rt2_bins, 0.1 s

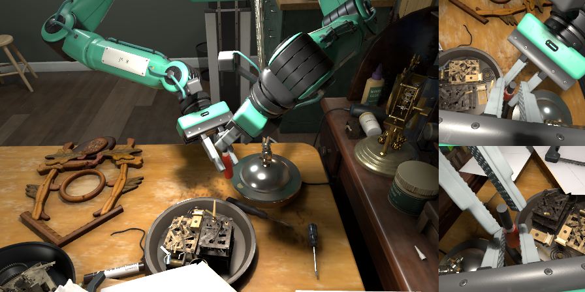R 702 6 876, 69 46 -56, 53 -85 -5, 20. L 703 6 936, -23 -56 -80, -93 38 0, 20. Camera 1172 27 1293, -78 -6 -62, -4 100 -4

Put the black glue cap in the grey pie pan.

0 128 127 127 127 128 128 231 128 128 128 129 128 128 209
